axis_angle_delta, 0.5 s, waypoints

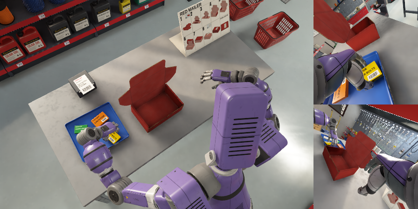R 401 -303 211, 28 20 -94, 76 56 34, 58, tips 15 11 125, 21 83 125, 4 83 125, -13 84 122. L 511 252 20, 1 -3 -100, -20 98 -3, 50, tips 16 -14 124, 21 -78 125, 4 -78 125, -13 -78 122. Base. Camera 89 331 1235, 32 -29 -90, -58 -81 6

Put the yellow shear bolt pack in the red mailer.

right position: 0.0 0.0 0.0; thumb: 0.0 0.0 0.0; index: -0.1 0.1 0.0; middle: -0.1 0.1 0.0
left position: 0.2 0.1 3.5; rotation: -0.61 0.79 0.05 0.5; gripper: 3.5; thumb: 0.0 -2.2 -0.4; index: 0.0 1.4 -0.2; middle: 0.0 0.7 -0.1; ring: 0.0 0.3 -0.1
base: 0.0 0.0 0.0
